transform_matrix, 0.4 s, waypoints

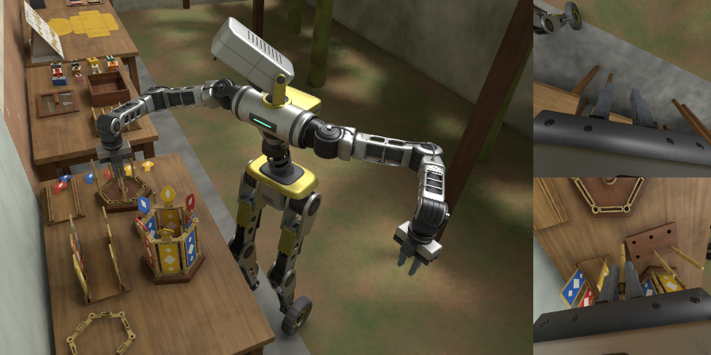R 445 -389 255, 0 0 -100, -89 45 0, 11. L 219 612 342, 0 0 -100, 26 97 0, 27. Base. Camera 1058 740 1233, -62 -46 -63, -63 77 5
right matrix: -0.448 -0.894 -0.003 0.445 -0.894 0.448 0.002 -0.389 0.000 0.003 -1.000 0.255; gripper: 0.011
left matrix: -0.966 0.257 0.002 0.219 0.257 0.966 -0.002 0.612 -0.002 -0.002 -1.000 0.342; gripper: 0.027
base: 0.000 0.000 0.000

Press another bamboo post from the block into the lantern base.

right matrix: -0.448 -0.894 -0.002 0.450 -0.894 0.448 -0.001 -0.496 0.002 0.002 -1.000 0.245; gripper: 0.000
